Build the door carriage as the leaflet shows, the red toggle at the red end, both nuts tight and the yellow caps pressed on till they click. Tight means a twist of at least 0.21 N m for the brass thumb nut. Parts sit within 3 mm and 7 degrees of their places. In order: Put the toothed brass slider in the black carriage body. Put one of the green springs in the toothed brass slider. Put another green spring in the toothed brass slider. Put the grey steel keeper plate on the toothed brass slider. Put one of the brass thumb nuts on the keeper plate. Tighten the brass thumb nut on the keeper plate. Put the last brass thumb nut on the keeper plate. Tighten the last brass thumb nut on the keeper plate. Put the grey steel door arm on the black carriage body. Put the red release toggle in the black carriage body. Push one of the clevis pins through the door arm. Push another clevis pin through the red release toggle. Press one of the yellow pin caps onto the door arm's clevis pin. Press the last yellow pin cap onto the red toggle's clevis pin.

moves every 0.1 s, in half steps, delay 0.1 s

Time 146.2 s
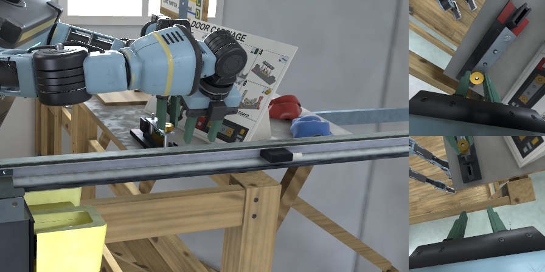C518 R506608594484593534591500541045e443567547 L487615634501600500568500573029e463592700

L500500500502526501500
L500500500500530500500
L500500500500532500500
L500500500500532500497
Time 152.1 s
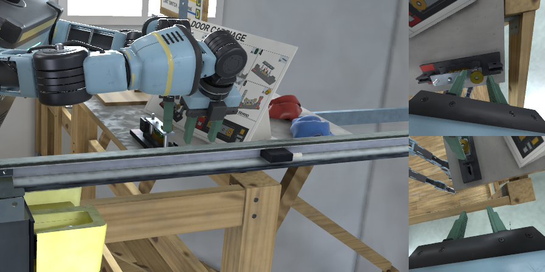C518 R506608594484593534591500541045e443567547 L488615634500600500513500401045e464586703

L500500500500400500500
L498502499500400500500
L500500500500400500500
L500500500500400500500
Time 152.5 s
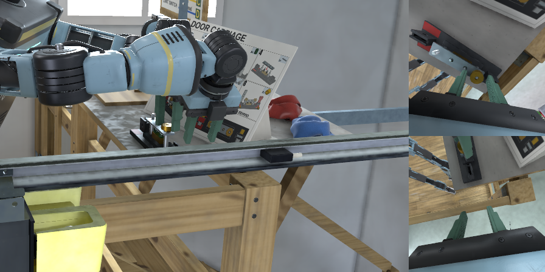C518 R506608594484593534591500541045e443567547 L487615634500600500582499443045e463590701

L499500502500400500500
L500502500500398500500
L500500500500398500500
L500500500500400500500
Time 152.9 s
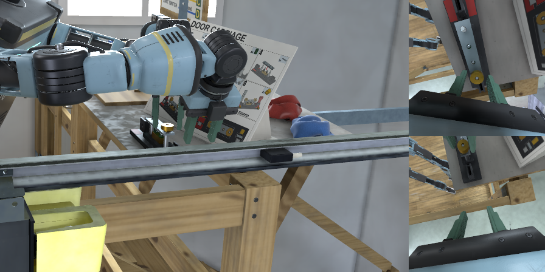C518 R506608594484593534591500541045e443567547 L487615634501600500599499514045e463592700

L500500500500400500500
L500500500500414500500
L500500500500452500500
hold
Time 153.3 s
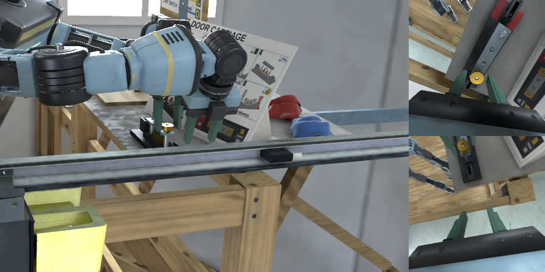C518 R506608594484593534591500541045e443567547 L487615634501600500573499569045e463592700

hold
hold
hold
L500500500500500500497
L500500500500500500497
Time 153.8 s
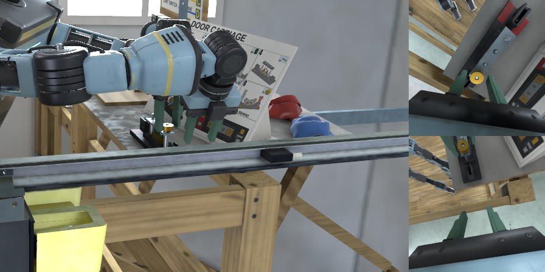C518 R506608594484593534591500541045e443567547 L487615634501600500568499573045e463592700

L500500500500500500497
hold
L500500500500500500497
hold
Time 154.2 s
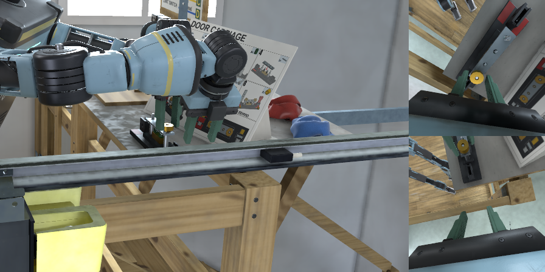C518 R506608594484593534591500541045e443567547 L487615634501600500568499573036e463592700

L500500500500500500497
hold
L500500500500500500497
hold
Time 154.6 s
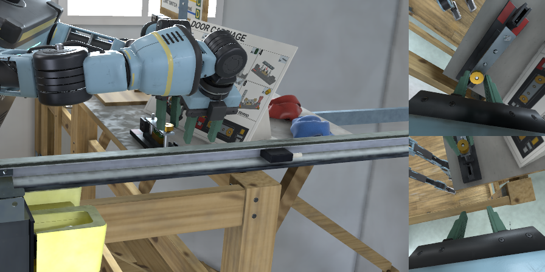C518 R506608594484593534591500541045e443567547 L487615634501600500568499573033e463592700

L500500500500500500497
hold
L500500500500500500497
L500500500500500500497
L500500500500500500497
L500500500500500500497
L500500500500500500497
L500500500500500500497
L500500500500500500497
L500500500500500500497
L500500500500500500497
L500500500500502500497
L500500500500528500497
L499500502500560500497
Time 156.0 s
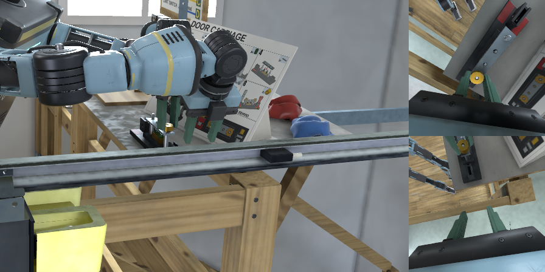C518 R506608594484593534591500541045e443567547 L487615634501600500574499568029e463591700

L499500502500576500500
L500500500500580500500
L500500500500580500497
L500500500500580500497
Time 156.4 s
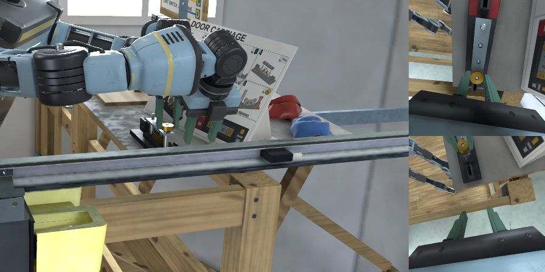C518 R506608594484593534591500541045e443567547 L487615634501600500597499523029e463590701

L500500500502580501497
L500500500502580501497
L500500500500580500500
L500500500500580500497
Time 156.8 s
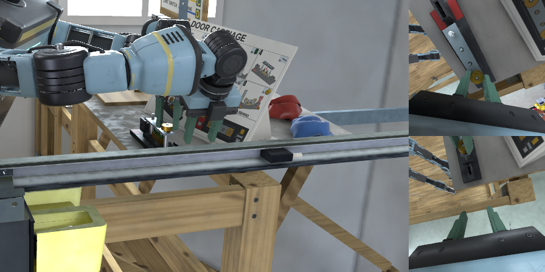C518 R506608594484593534591500541045e443567547 L487615634500600500594500465029e464588702

L500500500500582500497
L500500500500580500497
L500500500500580500497
L500500500500580500497
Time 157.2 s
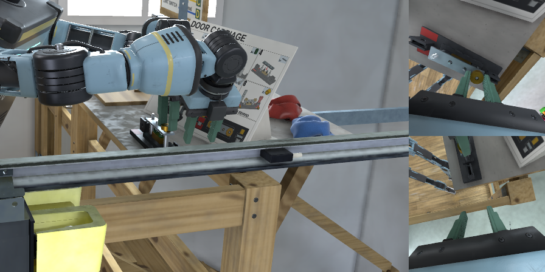C518 R506608594484593534591500541045e443567547 L487615634500600500558500418029e464586703

L500500500500580500497
L500500500500580500497
L500500500500580500497
L500500500500580500497
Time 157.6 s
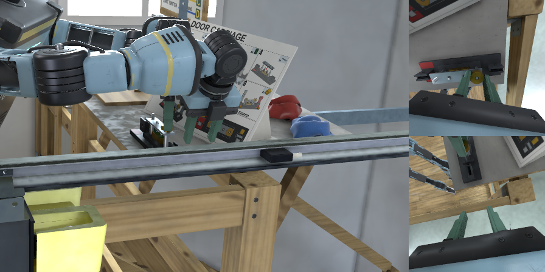C518 R506608594484593534591500541045e443567547 L487615634500600500494500400029e464585704

L500500500500580500497
L500500500500582500497
L500500500500580500497
L500500500500552500497
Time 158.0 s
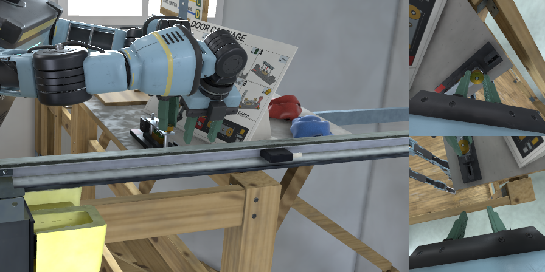C518 R506608594484593534591500541045e443567547 L488615634500600500439500421029e465583704

L500500500500520500497
L500500500500504500497
L500500500500500500497
L500500500500500500516
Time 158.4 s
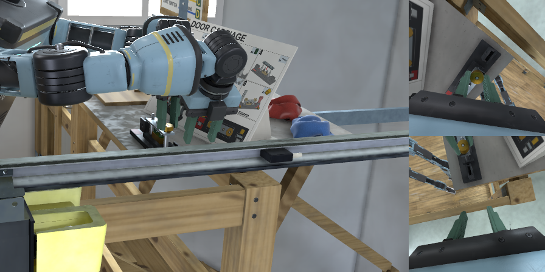C518 R506608594484593534591500541045e443567547 L488615634500600500432500427029e465583704

hold
hold
hold
hold
L500500500500484500500
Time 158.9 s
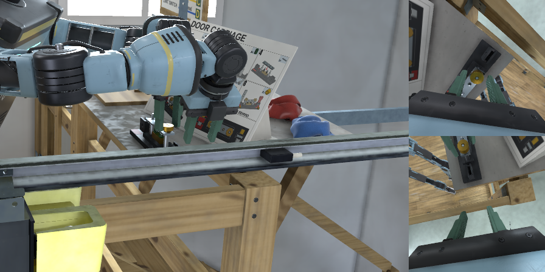C518 R506608594484593534591500541045e443567547 L488615634500600500432500427045e465583704

L500500500500446500500
L500500500500414500500
L500500500500402500500
L500500500500400500500
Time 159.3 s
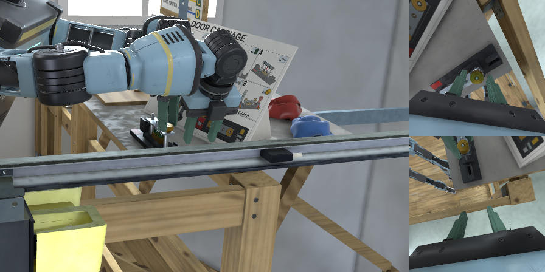C518 R506608594484593534591500541045e443567547 L488615634500600500470500405045e464585704

L500500500500400500500
L500500500500400500500
L500500500500398500500
L501500498500398500500
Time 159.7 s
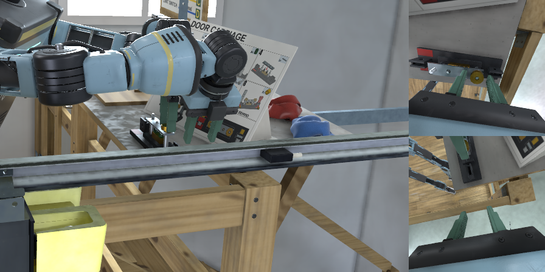C518 R506608594484593534591500541045e443567547 L487615634500600499551499414045e464588702

L499502497500400500500
L500500500500400500500
L499500502500400500500
L499500502500400500500
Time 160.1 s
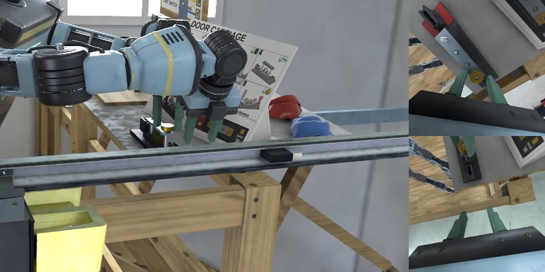C518 R506608594484593534591500541045e443567547 L487615634501600499593499463045e463590701

L500500500500400500500
L501500498500400500500
L500500500500400500500
L500500500500400500500
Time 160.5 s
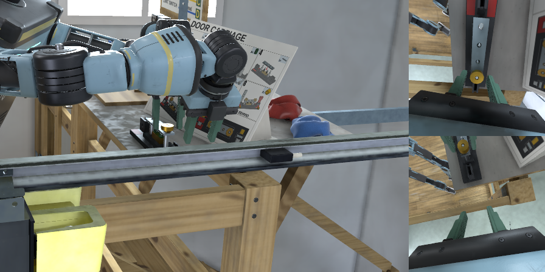C518 R506608594484593534591500541045e443567547 L487615633501600500593499536045e463592700

L499500502500422500500
L500500500500460500500
L500500500
L500500500
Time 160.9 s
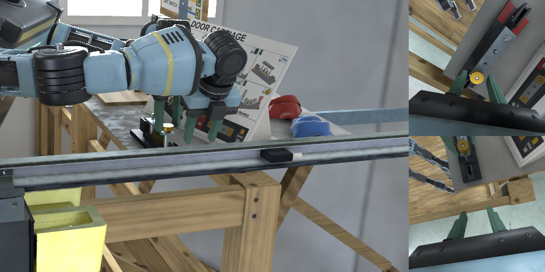C518 R506608594484593534591500541045e443567547 L487615634501600500568499574045e463592700

hold
hold
L500500500500500500497
L500500500500500500497
L500500500500500500497
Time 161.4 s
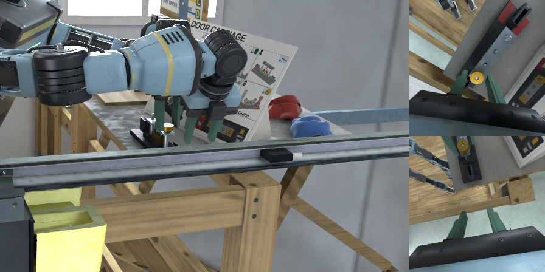C518 R506608594484593534591500541045e443567547 L487615634501600500568499573042e463592700

hold
L500500500500500500497
hold
L500500500500500500497
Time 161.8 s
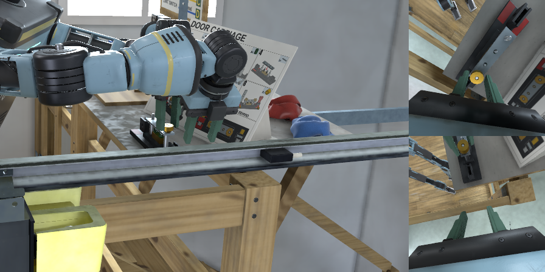C518 R506608594484593534591500541045e443567547 L487615634501600500568499573036e463592700

hold
L500500500500500500497
hold
L500500500500502500497
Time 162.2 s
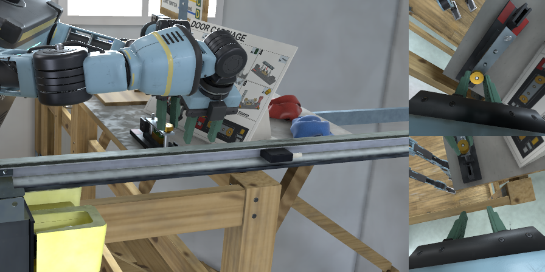C518 R506608594484593534591500541045e443567547 L487615634501600500568499573030e463592700

hold
L500500500500500500497
L500500500500500500497
L500500500500500500497
L500500500500500500497
L500500500500500500497
L500500500500500500497
L500500500500500500497
L500500500500500500497
L500500500500500500497
L500500500500504500497
L500500500500532500497
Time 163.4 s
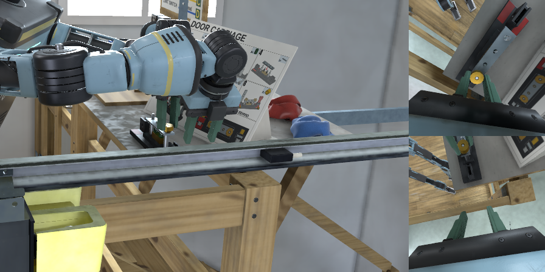C518 R506608594484593534591500541045e443567547 L487615634501600500568499573029e463592700

L500500500500564500500
L500500500500578500500
L500500500500580500500
L500500500500580500500
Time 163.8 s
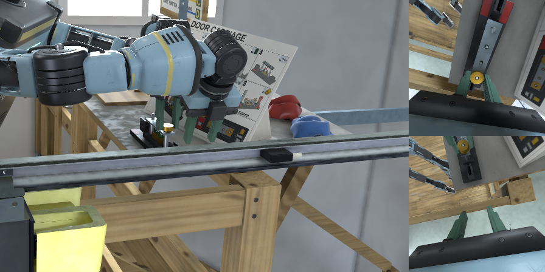C518 R506608594484593534591500541045e443567547 L487615634501600500594499535029e463590701

L500500500500580500500
L500500500500580500500
L500500500500580500500
L500500500500580500500
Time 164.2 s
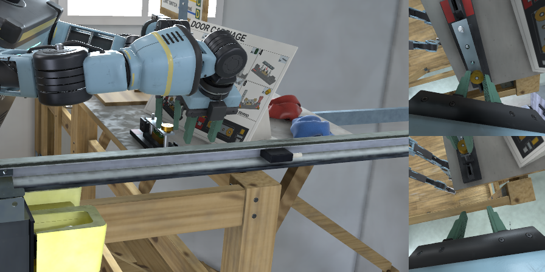C518 R506608594484593534591500541045e443567547 L487615634501600499597499476029e464588702

L500500500502580501500
L500500500502580501500
L500500500500580500500
L500500500500580500500
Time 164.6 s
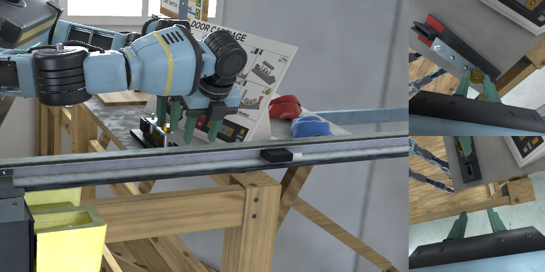C518 R506608594484593534591500541045e443567547 L487616634500600500567500426029e464586703

L500500500500582500497
L500500500500582500497
L500500500500580500497
L500500500500580500497
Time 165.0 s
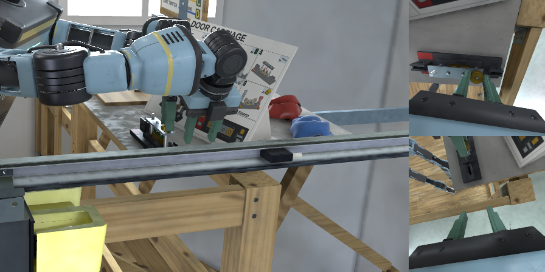C518 R506608594484593534591500541045e443567547 L487616634500600500520500402029e464585703

L500500500500580500497
L500500500500580500497
L500500500500580500497
L500500500500574500497
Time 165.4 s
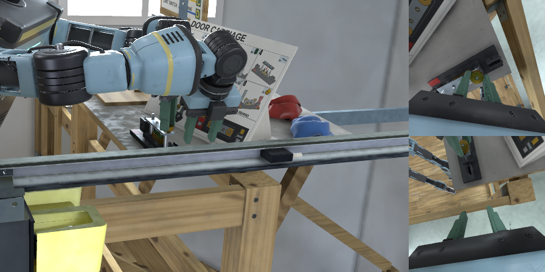C518 R506608594484593534591500541045e443567547 L487616634500600500462500408029e465584704

L500500500500548500497
L500500500500518500497
L500500500500502500497
L500500500500500500497
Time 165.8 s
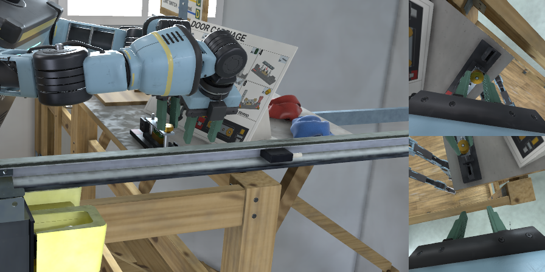C518 R506608594484593534591500541045e443567547 L488616634500600500432500427029e465583704

L500500500500500500516
hold
hold
hold
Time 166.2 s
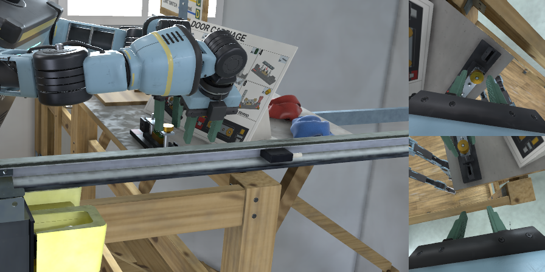C518 R506608594484593534591500541045e443567547 L488616634500600500432500427045e465583704

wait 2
L500500500500478500500
L500500500500438500500
L500500500500410500500
L500500500500400500500
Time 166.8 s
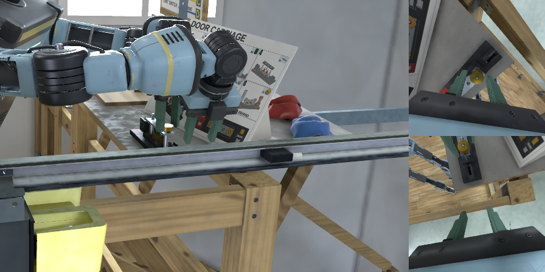C518 R506608594484593534591500541045e443567547 L488616634500600500448500414045e465584704

L500500500500400500500
L500500500500400500500
L500500500500400500500
L501500498500398500500
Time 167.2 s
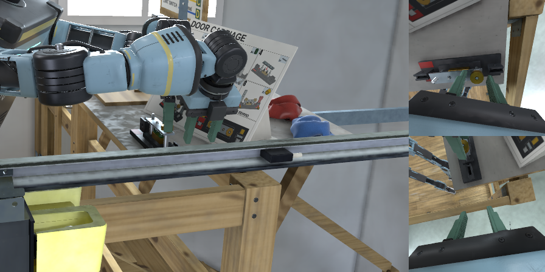C518 R506608594484593534591500541045e443567547 L487616634500600499529499404045e464587703

L501500498500398500500
L498502499500400500500
L499500502500400500500
L500500500500400500500
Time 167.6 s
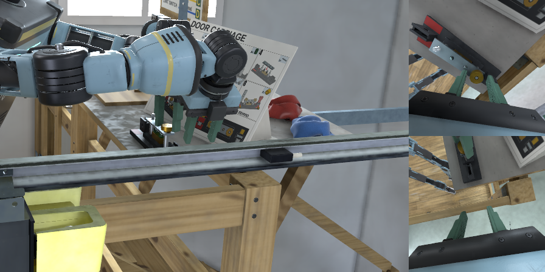C518 R506608594484593534591500541045e443567547 L487616634500600499581499442045e464590701

L500500500500400500500
L500500500500400500500
L499500502500400500500
L500500500500398500500
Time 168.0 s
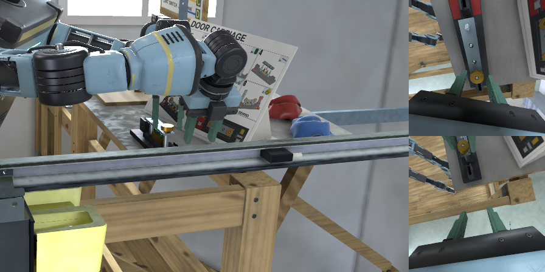C518 R506608594484593534591500541045e443567547 L487616634501600500598499521045e463592700

L500500500500400500500
L500500500500430500500
L500500500500470500500
hold
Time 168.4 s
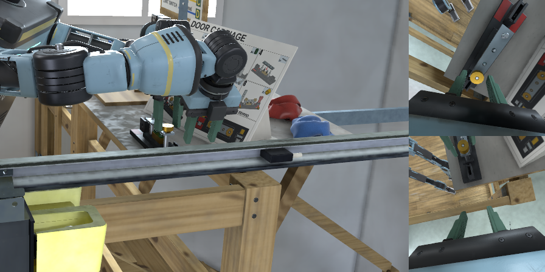C518 R506608594484593534591500541045e443567547 L487616634501600500571499571045e463592700

L500500500
hold
hold
L500500500500500500497
L500500500500500500497
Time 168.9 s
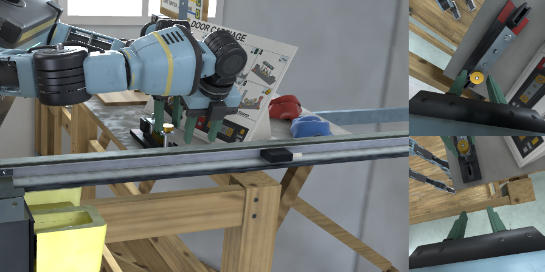C518 R506608594484593534591500541045e443567547 L487616634501600500569499573042e463592700

L500500500500500500497
hold
L500500500500500500497
hold
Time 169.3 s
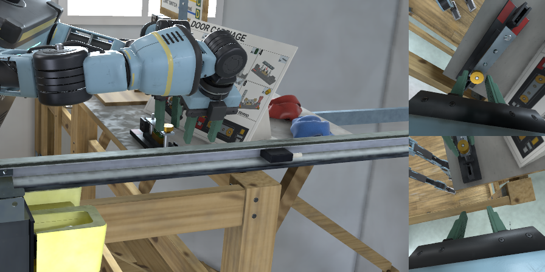C518 R506608594484593534591500541045e443567547 L487616634501600500569499573036e463592700

L500500500500500500497
hold
L500500500500500500497
hold
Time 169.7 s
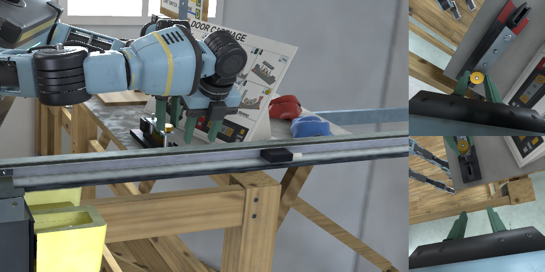C518 R506608594484593534591500541045e443567547 L487616634501600500569499573030e463592700

L500500500500500500497
hold
L500500500500500500497
hold
L500500500500500500497
L500500500500500500497
L500500500500500500497
L500500500500500500497
L500500500500500500497
L500500500500500500497
L500500500500500500497
L500500500500500500497
L500500500500500500497
L500500500500510500497
L500500500500540500497
L500500500500566500500
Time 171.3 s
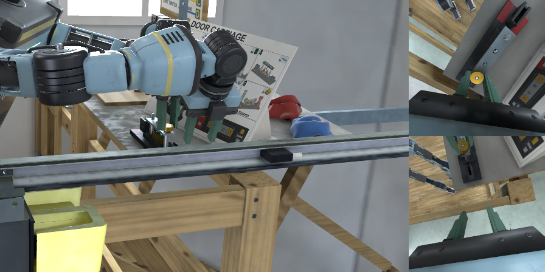C518 R506608594484593534591500541045e443567547 L487616634501600500570499571029e463592700

L500500500500578500500
L500500500500580500497
L500500500500564500497
L500500500500480500497
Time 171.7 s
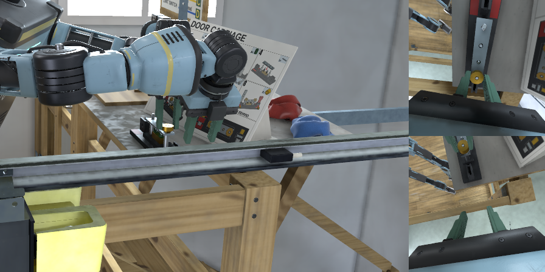C518 R506608594484593534591500541045e443567547 L487616634501600500597499525028e463590701

hold
hold
L500500500500498500497
L500500500500498500497
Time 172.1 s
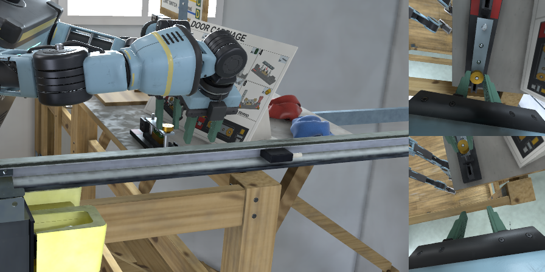C518 R506608594484593534591500541045e443567547 L487616634501600500594499534028e463591701

L500500500500500500517
hold
hold
hold
hold
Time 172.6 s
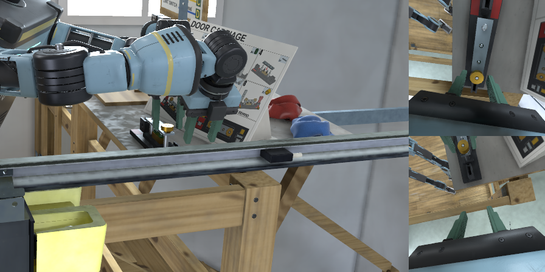C518 R506608594484593534591500541045e443567547 L487616634501600500594499533045e463591701

hold
hold
L500500500500498500500
L500500500500496500500
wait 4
L500500500500500500497
hold
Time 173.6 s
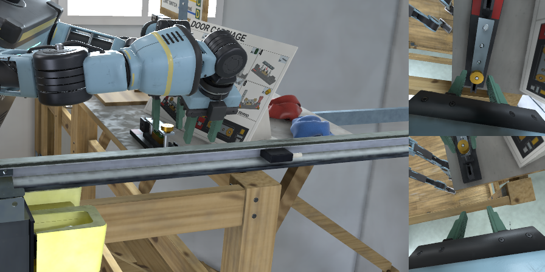C518 R506608594484593534591500541045e443567547 L487616634501600500594499535045e463591701

L500500500500500500497
L500500500500500500497
L500500500500500500497
L500500500500500500497
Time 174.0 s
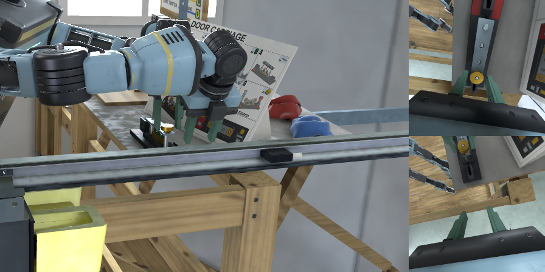C518 R506608594484593534591500541045e443567547 L487616634501600500594499535039e463591701

L500500500500500500497
L500500500500500500497
L500500500500500500497
L500500500500500500497
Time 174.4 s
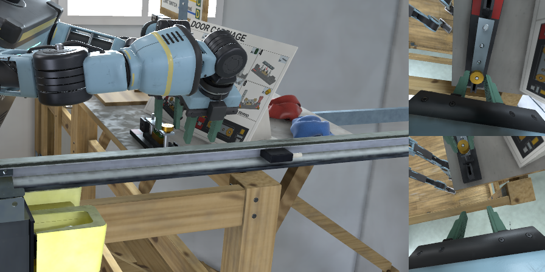C518 R506608594484593534591500541045e443567547 L487616634501600500594499535032e463591701

L500500500500500500497
L500500500500500500497
L500500500500500500497
L500500500500500500497
